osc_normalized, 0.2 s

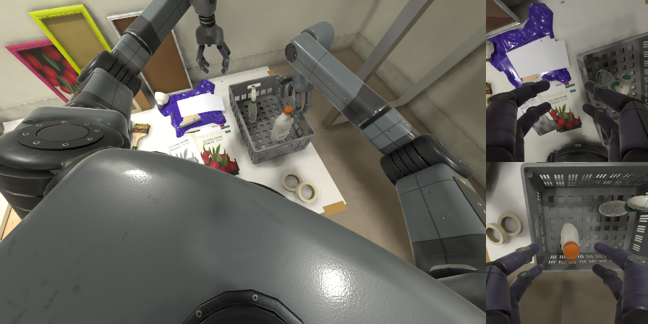R 680 71 311, 1 0 -100, 70 71 1, 95, tips 22 -57 176, 22 57 176, -22 57 176, -22 -57 176. L 695 477 346, 0 0 -100, 44 -90 0, 59, tips 23 39 176, 22 -39 175, -22 -39 176, -22 39 176. Camera 99 27 879, 36 18 -92, 45 -89 0

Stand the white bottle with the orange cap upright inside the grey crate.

[-0.217, -0.110, 0.115, 0.000, 0.000, 0.000, -0.26, 0.000, 0.000, 0.000, 0.000, 0.000, 0.000, 0.000, 0.000, 0.000, 0.000, 0.000, 0.000, 0.000, 0.000, 0.000, 0.000, 0.000, 0.000, 0.22, 0.000, 0.000, 0.000, 0.000, 0.000, 0.000, 0.000, 0.000, 0.000, 0.000, 0.000, 0.000]
